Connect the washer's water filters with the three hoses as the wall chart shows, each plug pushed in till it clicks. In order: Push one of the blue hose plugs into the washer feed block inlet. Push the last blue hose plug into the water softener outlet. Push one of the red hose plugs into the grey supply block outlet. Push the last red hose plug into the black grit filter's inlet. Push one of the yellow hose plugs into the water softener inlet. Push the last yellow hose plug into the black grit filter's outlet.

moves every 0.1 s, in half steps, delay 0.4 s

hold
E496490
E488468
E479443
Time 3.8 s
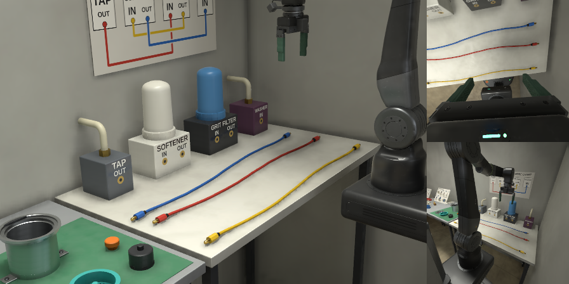C519 R561576676500600500566500575110e623503609

E475432
E480444
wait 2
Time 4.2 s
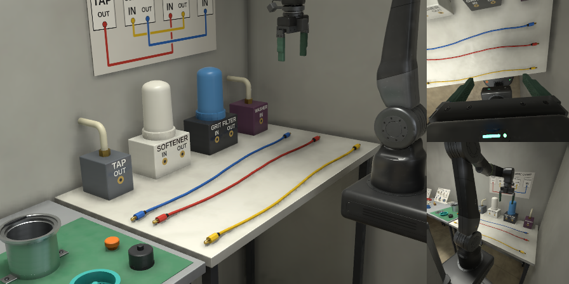C519 R561576676500600500566500575110e623503609

hold
hold
hold
hold
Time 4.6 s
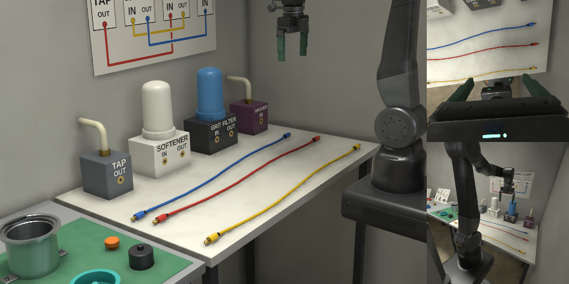C519 R561576676500600500566500575110e623503609

R501502502500502500460
R499514510501512502460
R499530522505524504460
R501556544508538505500
R502578564509548506460
R503592578511554507460
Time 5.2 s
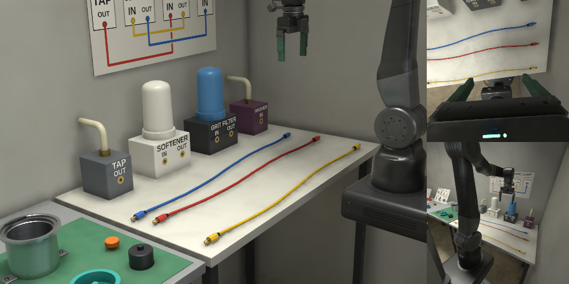C519 R561576677500600500566500575110e623503609

R504592582513556506470
R502594583512556504500
R502596583512556504500
R500594580514556503500
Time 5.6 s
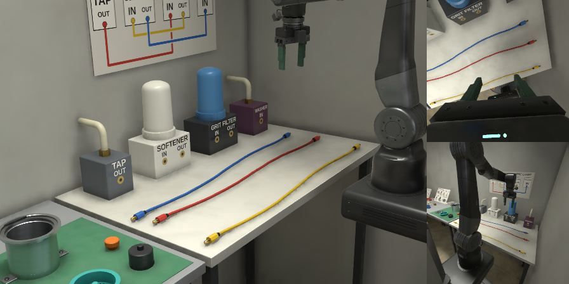C519 R561587685497600504583500556070e618504613

R500592575514556501500
R497594572515556498500
R497596572515556498500
R501598574515556498500
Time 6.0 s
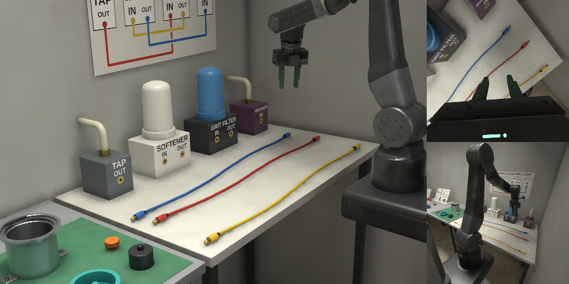C519 R561608703498599513598500518040e607507626

R505596577512556497500
R506586571511554495500
R504574563513552494500
R502550546510538494500
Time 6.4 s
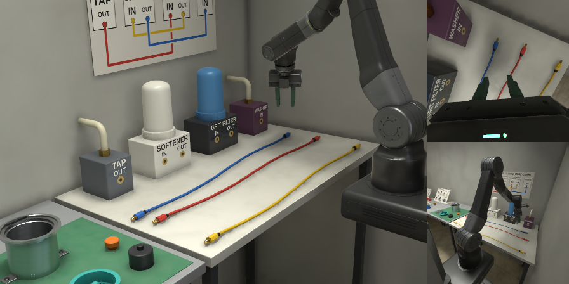C519 R561628719506597522597499477040e594515642

R501530528505522497500
R502510511503510501500
R501502502
R501498497502500499500
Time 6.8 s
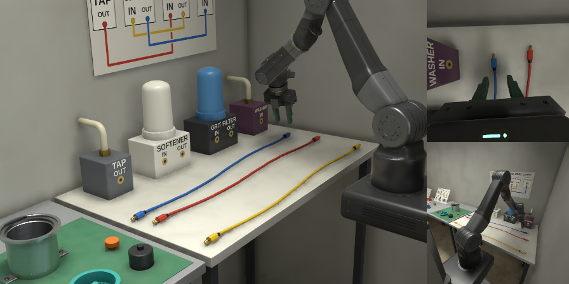C519 R561647734519595525580500440040e582529659

hold
hold
hold
hold
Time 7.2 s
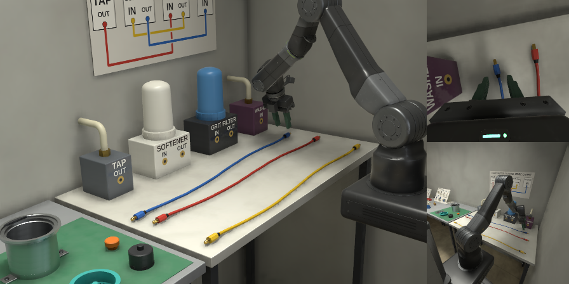C519 R562651738523594525573500432040e580534663

hold
R501496497
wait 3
R510514508500492500500
R515530517500486500500
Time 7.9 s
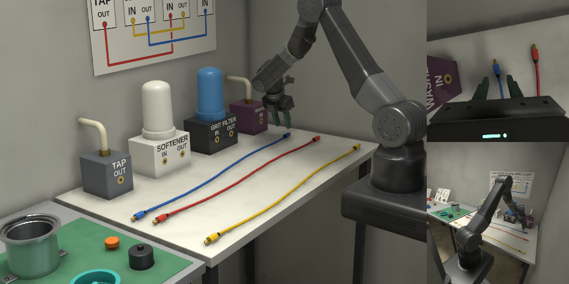C519 R561651738523594525574500432040e579534663

R517544520500484500500
R512546516500484500500
R509536511500488500500
R506522506
R503510501
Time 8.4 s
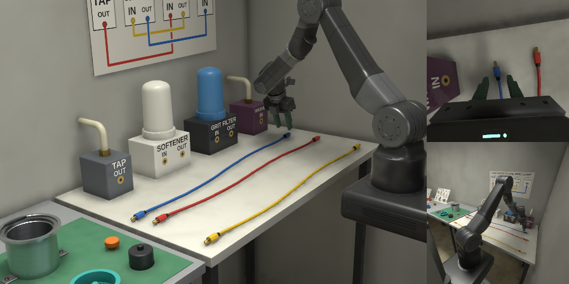C519 R563654740522594526577500436040e580535665

hold
R501498497
R501496497501500502460
hold
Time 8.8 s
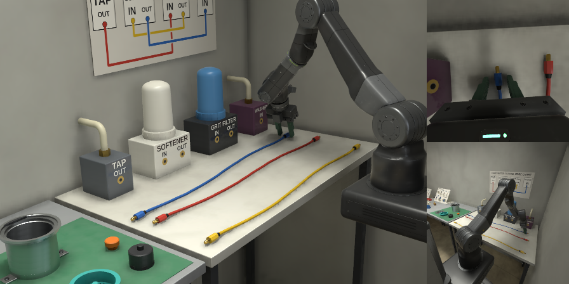C519 R565662743520594528582500443040e579539669

R502498499
hold
hold
hold
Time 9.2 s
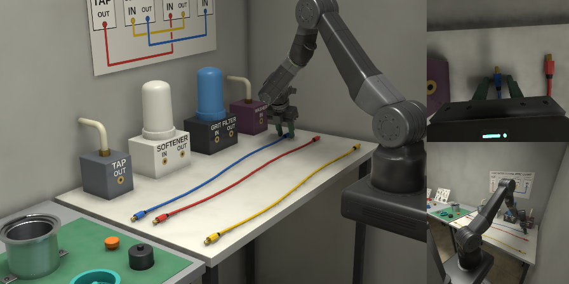C519 R565662742520594528582500443040e579539669

R499494498
R499476498
R501456497
R503442498
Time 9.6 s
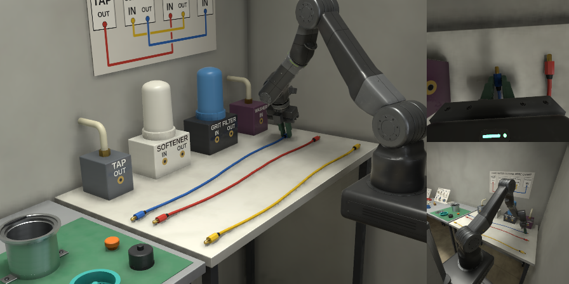C519 R565662743519594528582500443016e579539669

R504438500
R504458500
hold
hold
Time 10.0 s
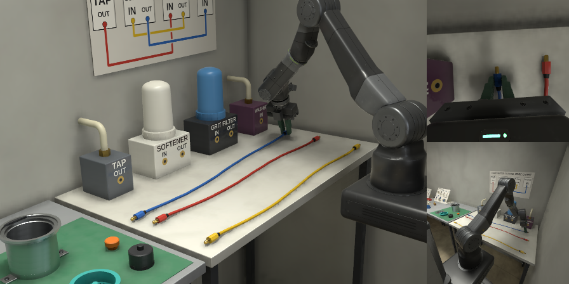C519 R565658743519594528582501443016e580537667

hold
R499494498500488500500
R497492499500476500500
R497494502500460500500
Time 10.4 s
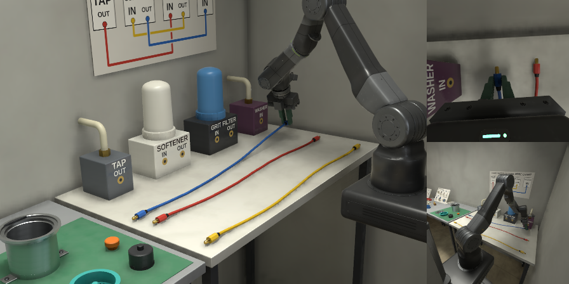C519 R566649743519594528582500443016e583533664

R494498506500450500500
R489502509500444500500
R485506509500442500500
R482506509500442500500
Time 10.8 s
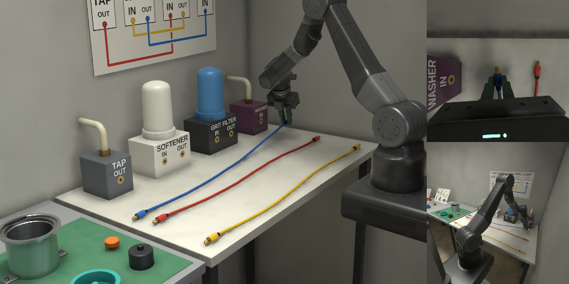C519 R565649743517594530587500450016e584532664

R479504508500444500500
R479504508500444500500
R482504509500442500500
R482502509500442500500
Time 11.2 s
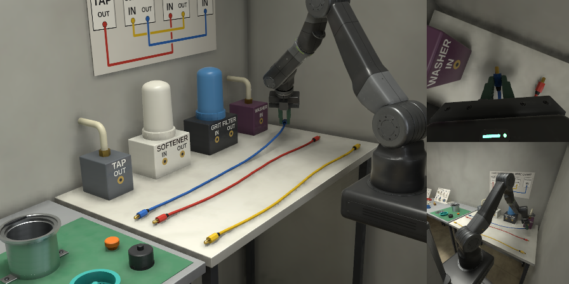C519 R563650745504594534599500487016e586531664

R482500509500442500500
R481502507500442500500
R481502507500444500500
R483502506500448500500
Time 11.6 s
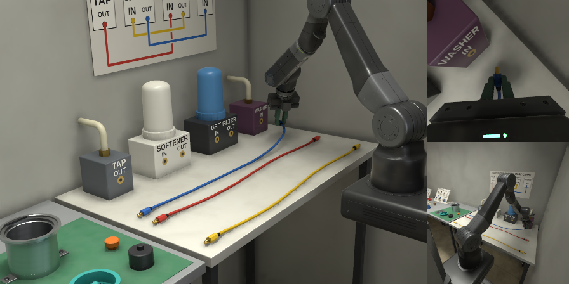C519 R558651747490594533596500529016e587532666

R484500505500456500500
R489500502500474500500
R496498500500490500500
hold
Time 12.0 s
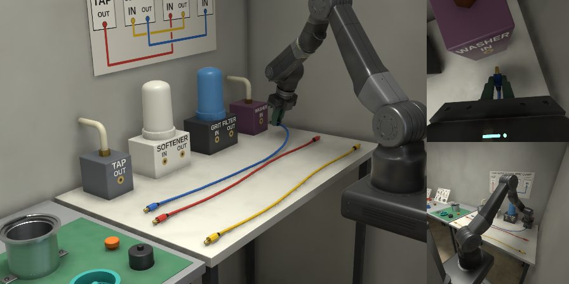C519 R554652749478594526576500565016e588533669

hold
hold
hold
hold
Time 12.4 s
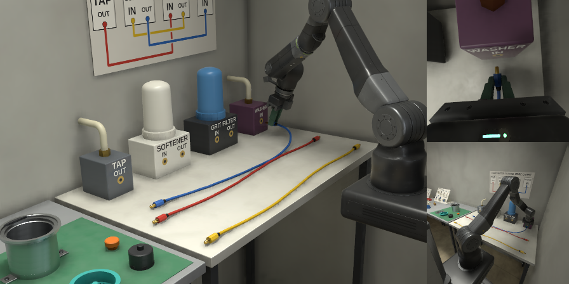C519 R552652750473594521561500579016e589535671

hold
R501498497500498500500
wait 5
R487496513
R476494526
R476496526
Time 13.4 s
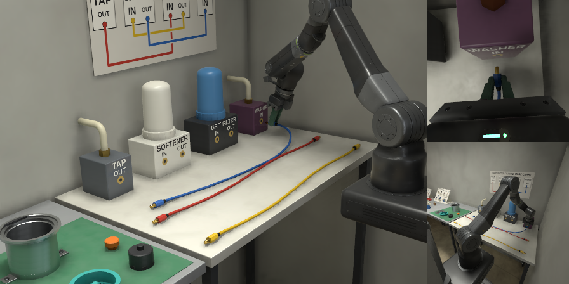C519 R552652750473594520560500580016e589535671

R485500514
R490502506
R493506504
R489504509
R482500513
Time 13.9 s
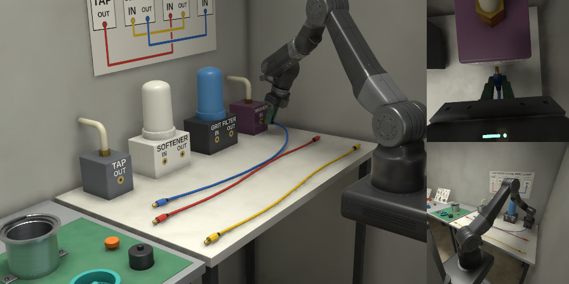C519 R548652755473594520560500580016e587538673

R478500518
R475502520
R480502517
R483502515
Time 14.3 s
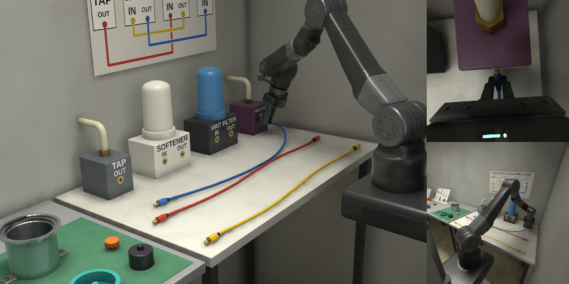C519 R546652756472594520560500580016e586540675

R493502507
R500500500
R502500499
hold
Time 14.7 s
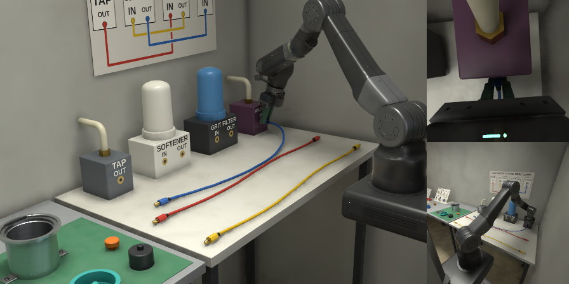C519 R545652757474595519560501580016e584542676

R499500498501500502500
hold
R501500497
R513498487
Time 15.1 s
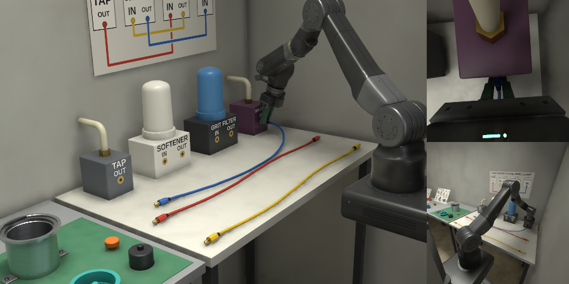C519 R545652757473594520560500580016e585541675

R529498475
R542498462
R546496460
R524496478
hold
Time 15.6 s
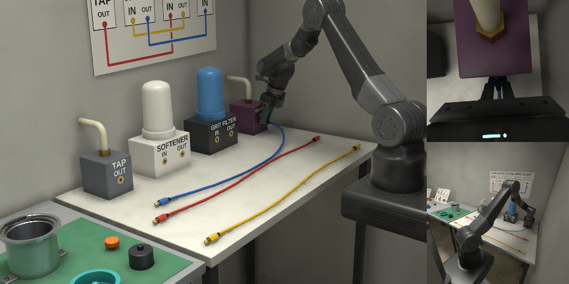C519 R545652757472594521560500580016e585540675

R501500497
hold
R500496500
R487496510
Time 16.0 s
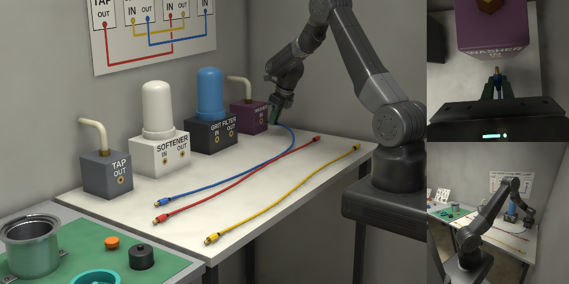C519 R552652751472594521560500580016e589536672

R477496519
R478498518
R485500514
R491502508
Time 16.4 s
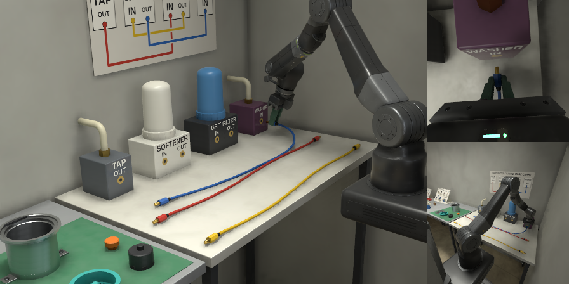C519 R552652751473594520560500580016e589536672

R493506504
R493500504
R493496507
R493500507
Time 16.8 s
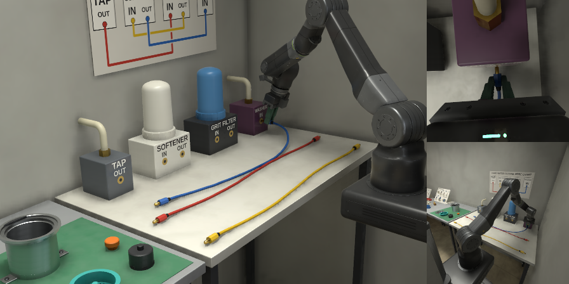C519 R548652755473594520560500580016e587539674

R494504506503502501500
R493504507
R487502513
R480502517
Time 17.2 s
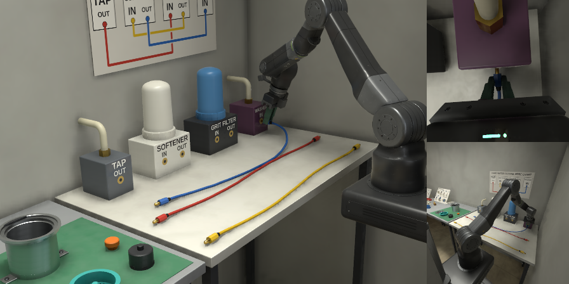C519 R547652756473594520560501580016e586540674

R474504523
R480504517
hold
R492504510
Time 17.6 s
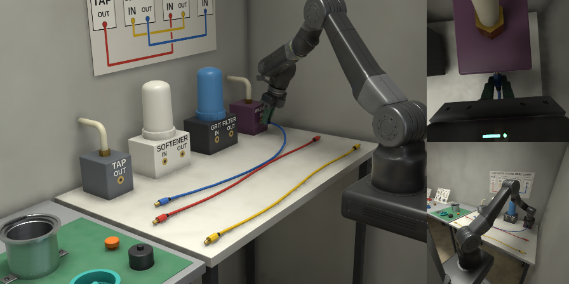C519 R545652757473594520560500580016e585541675

R503504501
R504504500
R502504499
hold
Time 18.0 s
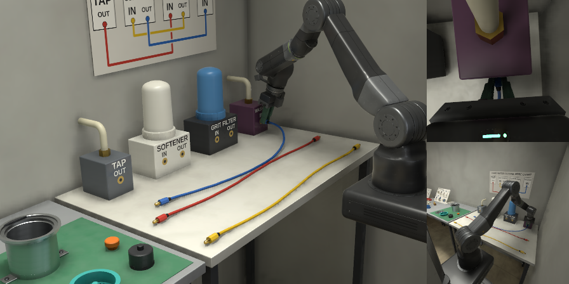C519 R544652757474595519561501580016e584542676

hold
R514502489
R527502479
R543502467
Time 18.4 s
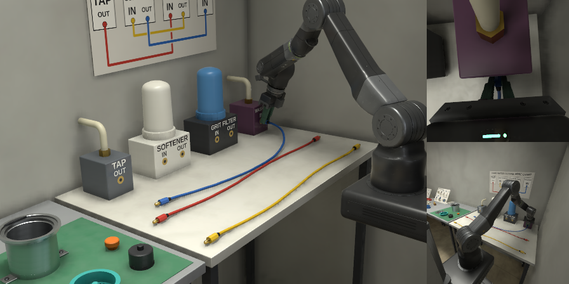C519 R544652757473594521561500579016e585541675

R553502460
R535500474
hold
hold
hold
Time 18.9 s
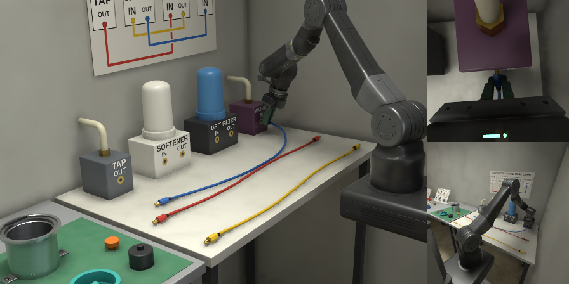C519 R548652755472593522561500579016e587538673

hold
hold
R488492507
R476488515
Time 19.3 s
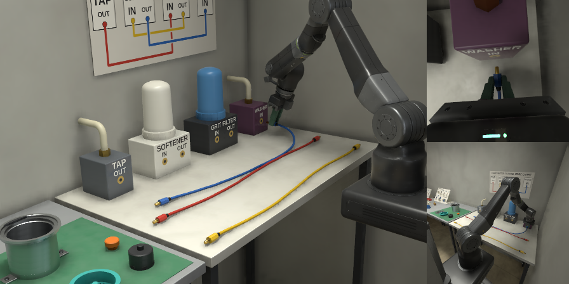C519 R552653752473594521561500579016e589536672

R475492513
R482496509
R488502507
R493506504
R493500504
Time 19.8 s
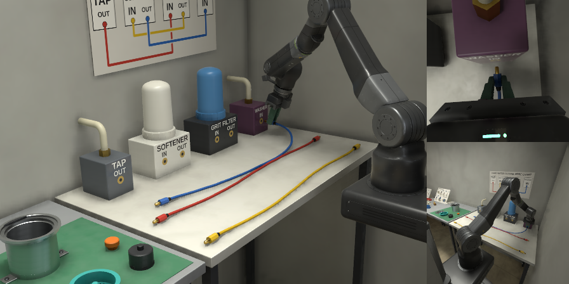C519 R550652754473594521561500579016e588537673

R495492503
R498494504
R496498505
R493496507
